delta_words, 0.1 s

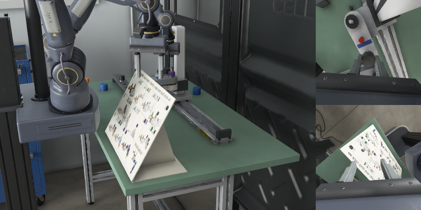R -32 333 1188, -1 100 0, -97 -1 23, 60. L 32 456 1697, -1 100 2, 98 1 -19, 30. Base. Camera 664, -1 34 94, 100 2 0

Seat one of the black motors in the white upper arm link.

L down 3 tipaway 0 close 11 B500500500
